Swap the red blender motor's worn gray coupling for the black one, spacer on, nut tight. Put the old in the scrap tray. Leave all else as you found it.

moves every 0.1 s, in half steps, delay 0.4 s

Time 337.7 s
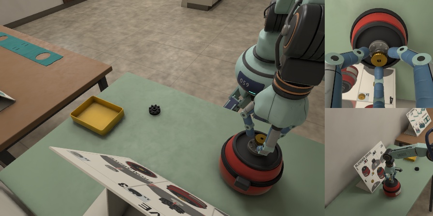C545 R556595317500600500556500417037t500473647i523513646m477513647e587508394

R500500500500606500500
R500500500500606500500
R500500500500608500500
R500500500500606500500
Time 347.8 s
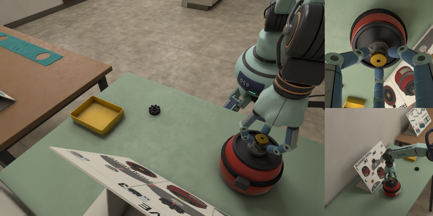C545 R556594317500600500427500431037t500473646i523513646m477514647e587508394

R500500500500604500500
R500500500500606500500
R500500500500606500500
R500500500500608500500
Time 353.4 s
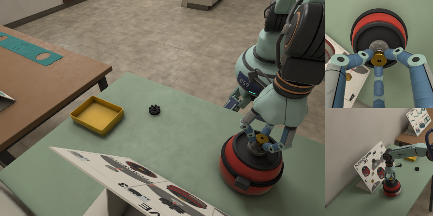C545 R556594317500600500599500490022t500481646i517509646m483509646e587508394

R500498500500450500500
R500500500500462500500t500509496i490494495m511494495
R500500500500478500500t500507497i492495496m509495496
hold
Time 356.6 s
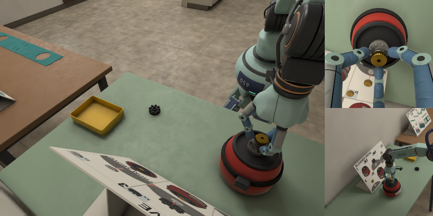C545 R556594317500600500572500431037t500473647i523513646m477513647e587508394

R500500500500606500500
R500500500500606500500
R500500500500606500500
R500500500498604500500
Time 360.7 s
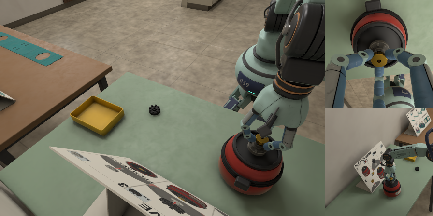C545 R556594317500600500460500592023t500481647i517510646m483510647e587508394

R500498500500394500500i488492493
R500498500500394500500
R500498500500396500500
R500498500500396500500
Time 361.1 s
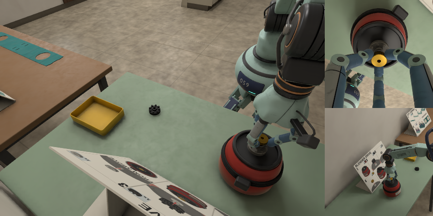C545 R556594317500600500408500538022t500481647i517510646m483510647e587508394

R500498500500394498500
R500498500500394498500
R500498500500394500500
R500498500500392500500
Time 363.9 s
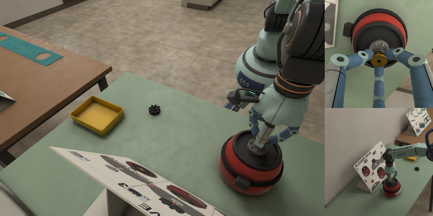C545 R556594317500600500564500577022t500481646i517510646m483510647e587508394

hold
R500496500
R500496500
hold
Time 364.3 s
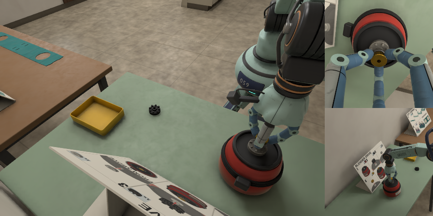C545 R556594317500600500564500577022t500481647i517510646m483510647e587508394

R500498500
hold
hold
hold
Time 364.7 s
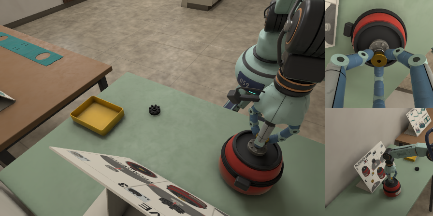C545 R556593317500600500564500577022t500481647i517510646m483510647e587508395

R500496500
R500490500
R500484500
R500476502
R498470504
R493470511
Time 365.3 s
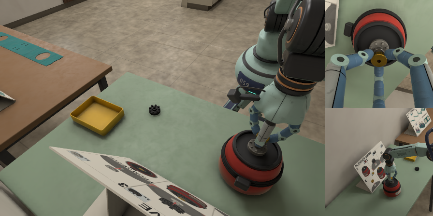C545 R556592317500600500564500577022t500481647i517510646m483510647e587507395

R484478524
R477490538500502500500
R472500547500508500500
R468504551500516500500
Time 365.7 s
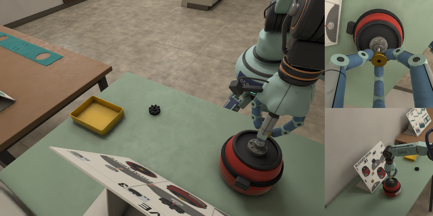C545 R555587317500600500564500577022t500481647i517510646m483510647e587506396

R467506553500520500500
R465508557502522500500
R463508560502526500500
R463510562500528500500t500509496m510493495
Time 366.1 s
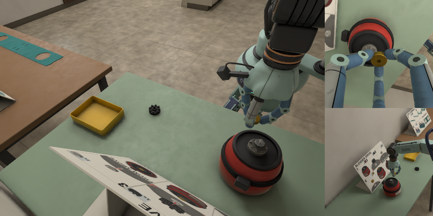C545 R550585326500600500567500574022t500481647i517510646m483510647e587502401

R463510562500528500500
R463514562502530500500
R465524555502530500500
R468538549500530502500
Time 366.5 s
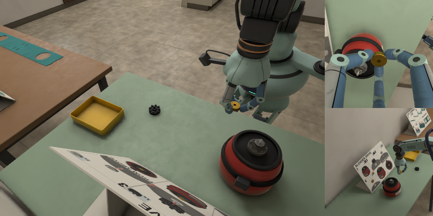C545 R542587339500600500580500560022t500481647i517510646m483510647e586499409

R474550543500532502500
R479556536500532500500i490494496
R481560532502532500500t500510495i489494495m512492494
R482558528502530500500t500509496i490494496m510492495
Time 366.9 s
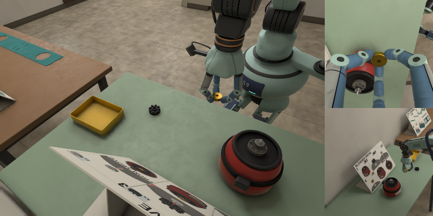C545 R534592352501600500591500541022t500481646i517510646m483510647e584496415

R488558521500528502500t500510496i489494495m512492494
R493558515500528502500t500511495i487493494m513491493
R497554506500528500500
R498550502500526500500t500509496i489494495m511492495
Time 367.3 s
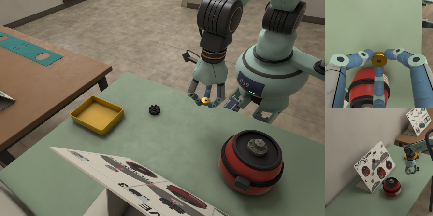C545 R530604360501600500599499517022t500481646i517510646m483510647e581498415

R500546500500524500500i491495495m510493495
R500540500500520500500
R500534500500514502500t500508497i492495496m509493495
R500526500500508502500
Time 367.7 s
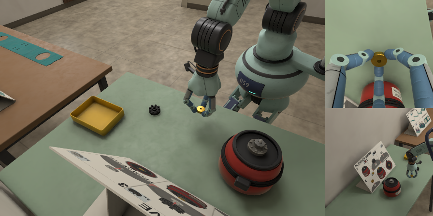C545 R528617362501600500600499496022t500481646i517510646m483510646e577501413

R500518500500504500500
R500510500
R500504500
hold
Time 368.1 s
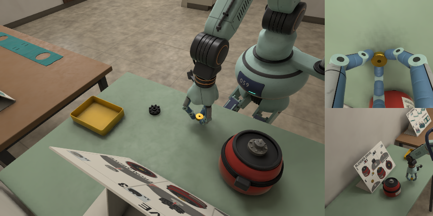C545 R528625362500600500598500482022t500481646i517510646m483510647e573505409

hold
R500502500
R500504500
R500506500
R500506500
R500506500
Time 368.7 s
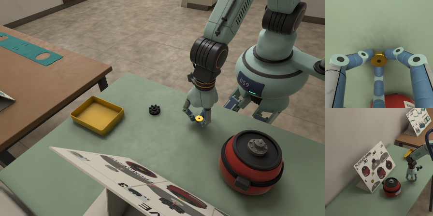C545 R528627362500600500598500481022t500481647i517510646m483509647e572506408

R500508500
R500506500
R500504500
R500502500498500500500
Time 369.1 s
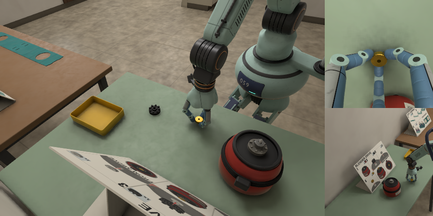C545 R528629362500600500598500481022t500481647i517510646m483509647e572506408

hold
hold
hold
R500502500
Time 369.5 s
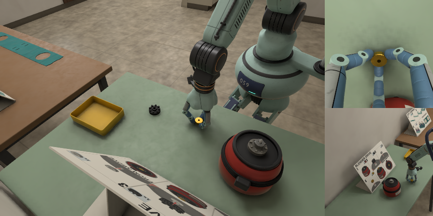C545 R528630362500600500598500481022t500481647i517510646m483509646e571507408

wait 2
Rt500505498i495498498m505497498
R500500500t500501500i499500500m501500500
Rt500498500i502501500m498501500
Rt500496500i504502500m496502500
Rt500491500i507504500m493504500
Rt500491500m493504500
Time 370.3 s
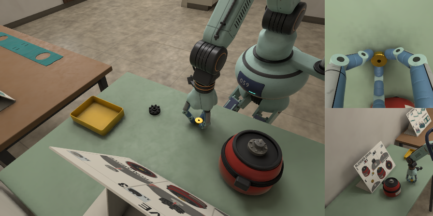C545 R528630362500600500598500481022t500481647i517510646m483510646e571507408

Rt500492500i503502500m495503500
Rt500495500m497502500
Rt500500499m499500500
R500496500m501499500
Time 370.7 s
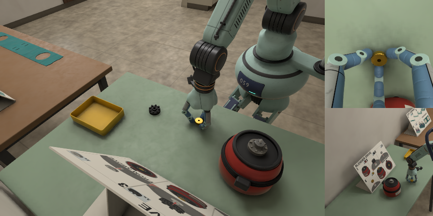C545 R528630362500600500598500481030t500477647i521512646m480512647e571507408

R500490500t500506499i494496498m507496498
R498480500t500510497i488493495m512493495
R498472500t500511497i487492495m513492494
R500462500t500497501i505503502m495503502
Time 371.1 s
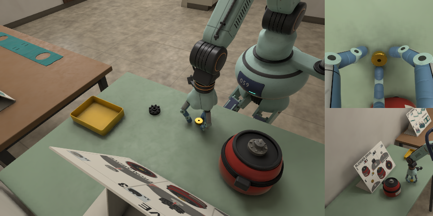C545 R528630362500600500598500481041t500470646i524514646m475514646e572507408

R500456500t500499503i504503504m496502504
R502448498500498500500t500496502i505503503m495503503
R502440498500496500500t500503500i495497499m504498499
R505436493502494500500t500501500i499499500m501499500
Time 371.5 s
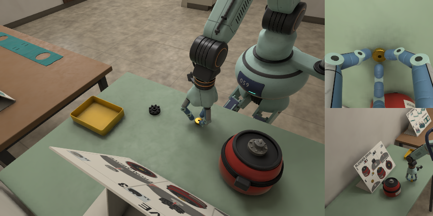C545 R528626362500600500598500481021t500479644i515508643m485508643e573505409

R509434485502492500500t500505499i495497498m506497498
R514434477500492500500t500501500i500500501m500500501
R517432470500492498500t500505499i494497498m505497498
R521432464500492498500t500499501i503502502m496502502
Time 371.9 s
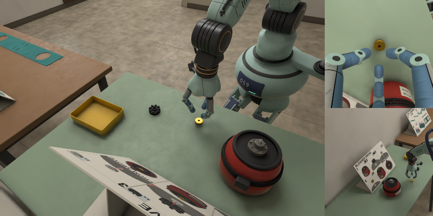C545 R528615362500600499598500483028t500476646i519511646m481511646e577501413

R522434460500492500500
R528440453500490500500t500497501
R535450445500490500500
R540470436500492498500
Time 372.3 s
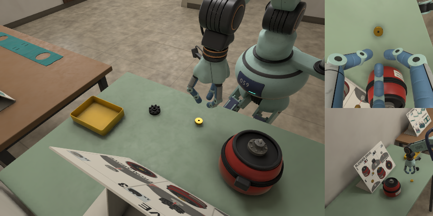C545 R531599357500600500599500489021t500480646i516509645m484509645e582497416

R542488432500492498500
R540496432500492500500
R540496432500492500500
R540498436500492500500
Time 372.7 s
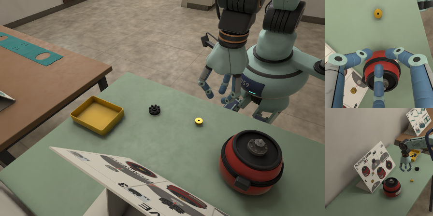C545 R537586347499600500600501495027t500478646i518511647m481511647e585496414

R539500438500492500500
R537504442498494498500
R532510451498494498500
R521524466
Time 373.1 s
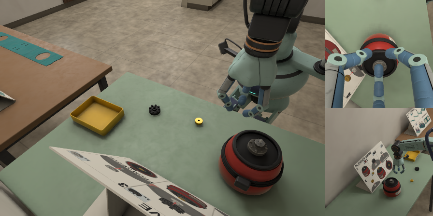C545 R546584332500600500600500501027t500478646i519511647m481511647e586500406

R512536479
R505536491
R502532498
R500522502
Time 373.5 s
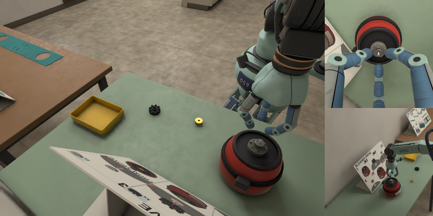C545 R554585320500600500600500507027t500478646i519511647m481511647e587505398

R498514500
hold
hold
hold
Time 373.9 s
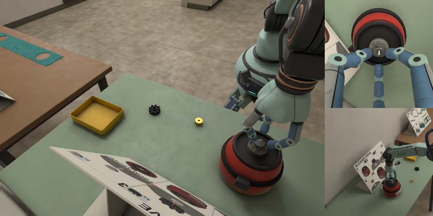C545 R556593317500600500600500507027t500478646i519511647m481511647e587507395

R502502500
R500506500
R500508500
R500510500
R500510500
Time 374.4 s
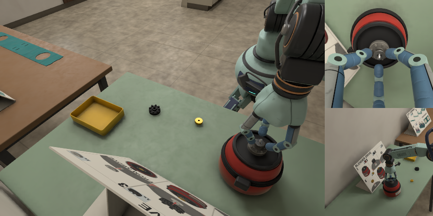C545 R555594317500600500600500507027t500478646i519511647m481511647e587508394

R500510500
R500508500
R500508500
hold
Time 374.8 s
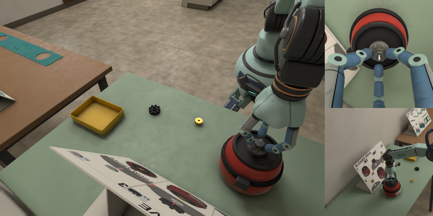C545 R556596317500600500600500507027t500478646i519511647m481511647e587508394

hold
Rt500505500i496498500m504498500
hold
Rt500505500m505498500
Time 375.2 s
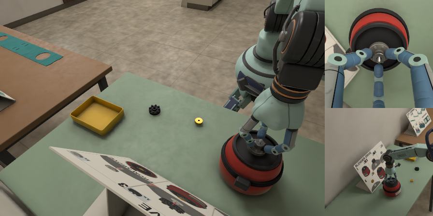C545 R556597317500600499600500507027t500478646i518511646m481510647e586508394

R500508500t500500499i495497500m505498500
Rm505498500
Rt500499500i495496500m505497500
Ri495497499m501500499
Ri494497499m500501499
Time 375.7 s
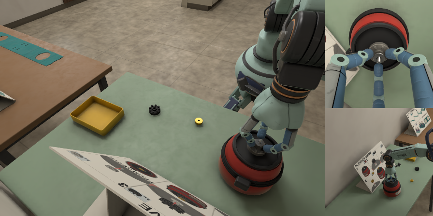C545 R555597317500600500600500507023t500481647i518511647m484509647e586508394

Rt500502499i496498498m504499498
Rt500505498i493496497m509496497
Rt500508496i489494494m513493494
Rt500508497i488493494m513493494
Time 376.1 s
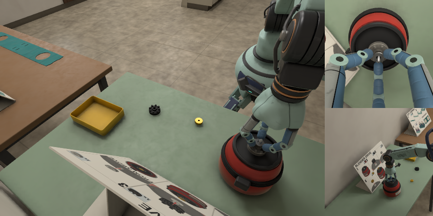C545 R556597317500600500600500507019t500480647i515508647m486507647e587508394

hold
hold
hold
R498504500i489494494m511493494
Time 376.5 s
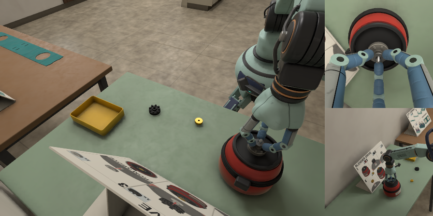C545 R556597317500600500600500507016t500482646i514508646m487507646e586508394

hold
R498502500
R498500500
R498498500
R498496500
Rt500502499i495498498m506496497
R498500498t500499500i495497498m506497497
Rt500499500i494497498m507496497
Rt500501499i493496496m508496496
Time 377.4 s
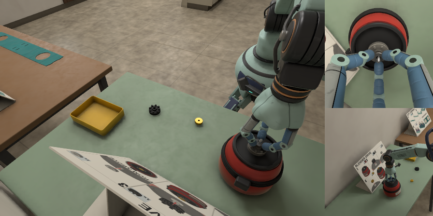C545 R556596317500600500600500507012t500483645i511507645m489507646e587508394

Rt500502499i491495495m509495495
hold
hold
Rt500498501i495498497m506497497
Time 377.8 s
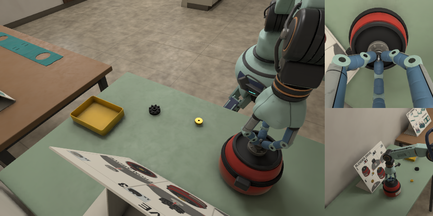C545 R556596317500600500600500507008t500487644i511506645m490505645e587508394

Rt500482507i510507505m489507505
Rt500462509i535521508m464522508
Rt500443504i555532503m451529505
Rt500454499i545526499m450529497
Rt500469495i532518494m466519493
Rt500485496i516509495m481511494
Rt500491497
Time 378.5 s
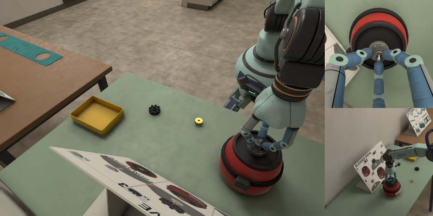C545 R556596317500600500600500507033t500471650i520512650m481511650e587508394

hold
Rt500505500i495497499m506497500
Rt500515500i490494500m510494500
Rt500512500m510494500
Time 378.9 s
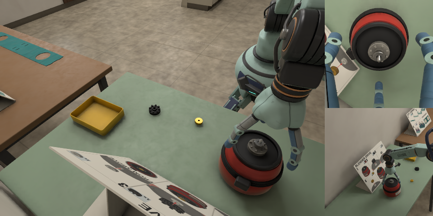C545 R556596317500600500600500507142t500421648i569540648m431540647e587508394

Rt500509499i491495499m509494499
Rt500505499i491495499m509494499
Rt500504500i491495500m510494500
Rt500505500i490494500m511494500
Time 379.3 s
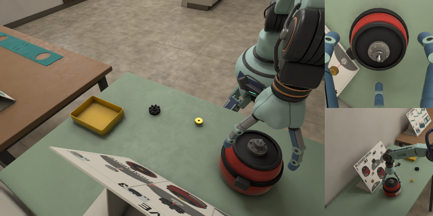C545 R556596317500600500600500507134t500425648i565538647m435538647e587508394

Rt500507500i489494500m512494500
Rt500508500i490494500m511494500
Rt500508500i490494500m511494498
Rt500508500i490494495m510494493
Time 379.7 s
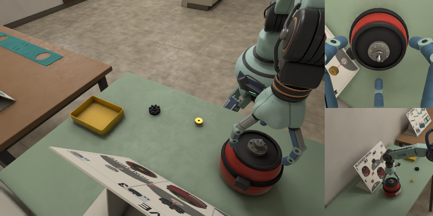C545 R556596317500600500600500507109t500435647i554531646m447530646e587508394

Rt500508500i490494492m510494490
Rt500509500i488493487m511494489
Rt500511496i490494490m510494492
Rt500512492i490494493m509494495
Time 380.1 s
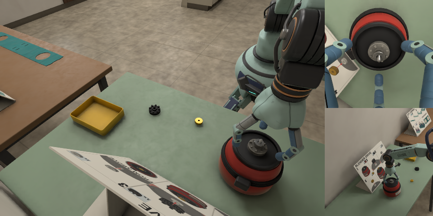C545 R556596317500600500600500507085t500443647i542525647m460523646e587508394

Rt500512489i493496498m502499498
Rt500512489m504498499
Rt500510493m502499500
Rt500508497
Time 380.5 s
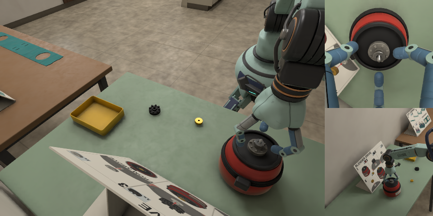C545 R556596317500600500600500507057t500454646i528516635m473516634e587508394

Rt500506499
Rt500495503i497498499m502499499
Rt500496501i494497497m505497497
Rt500502499i499500500m500500501
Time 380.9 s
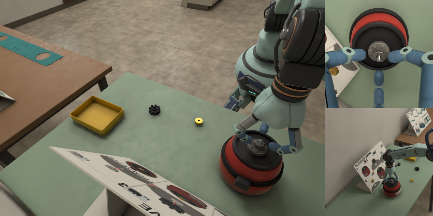C545 R556596317500600500600500507037t500470633i522512633m478513632e587508394

Rt500506498i502501501m499501501
hold
hold
hold
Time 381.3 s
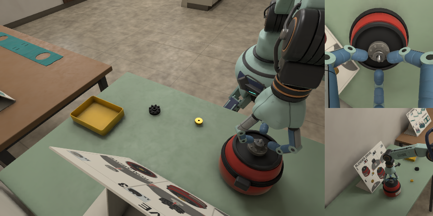C545 R556596317500600500600500507034t500470635i519511632m480511632e587508394

hold
R500502500500504500500i499500500m500499500
R500506500500508500500t500502499i496498498m503498498
R500508502500510500500t500503500i498499500m502499500
R500510502500512500500t500502499i497498499m503499499
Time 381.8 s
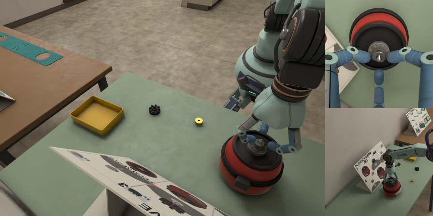C545 R556596317500600500600500507032t500476633i521512633m479512633e587508394

R500510500500514500500t500499500i500500501m499500501
R500512500500516500500t500501499i497498499m502498499
R500512500500516500500t500501501i501500501m500500501
R500510500500514500500
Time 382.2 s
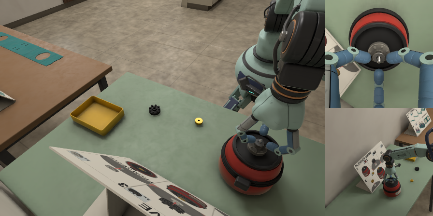C545 R556597317500600500600500502028t500477632i519511632m481511632e586508394

R500508500500510500500t500500501
R500506500500508500500i501501500
hold
hold
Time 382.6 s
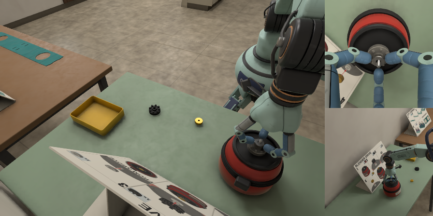C545 R556600317500600500600500491025t500478632i517510632m482510632e586509393

Rt500505500i496498500m504497500
hold
Rt500505500m504497500
Rt500504500i496497500m505497500
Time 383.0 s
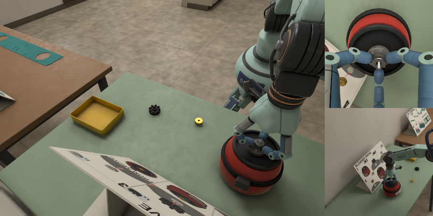C545 R556601317500600500599500485026t500479633i519510633m482511633e586509393

Rt500500499i498499499m502499499
Rt500502498i496498497m504498497
Rt500502497i495498496m505497496
Ri496498497
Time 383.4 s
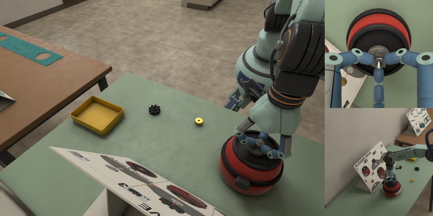C545 R556601317500600500599500485018t500483633i516509633m485509633e586509393

hold
Rm504498498
Rt500502499
hold
hold
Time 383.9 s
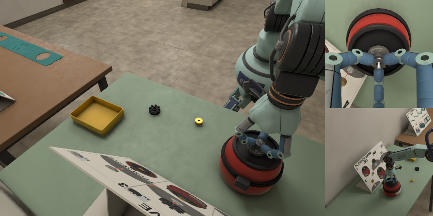C545 R556601317500600500599500485017t500483632i515508632m485508632e586509393

hold
R500498500
hold
R500496500
